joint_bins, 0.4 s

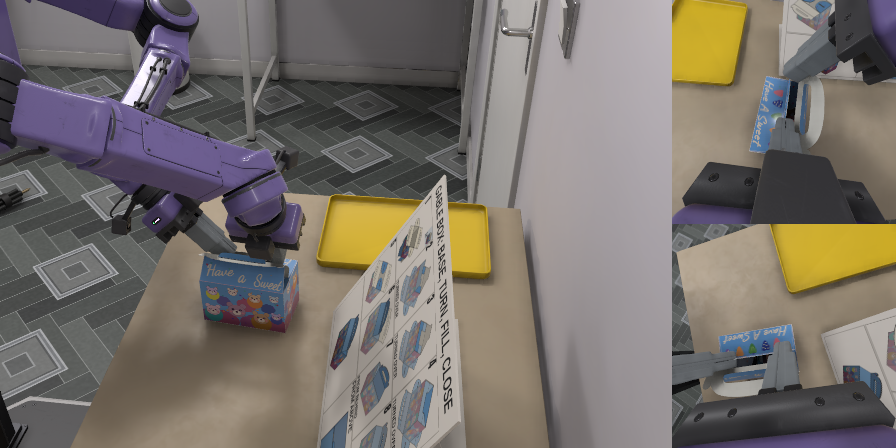R joints 104 18 43 79 -21 -40 128, 568 -39 129, 4 47 -88, 100 -9 0, 0. L joints 62 20 83 107 -16 98 -119, 484 -25 114, 70 -7 -71, -11 -99 -1, 0. Torso joints 839. Base. Camera 761 -916 837, -10 80 -59, 99 12 0

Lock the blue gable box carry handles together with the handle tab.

128 129 128 129 128 128 128 1 128 128 128 127 128 128 128 0 128 128 128 128
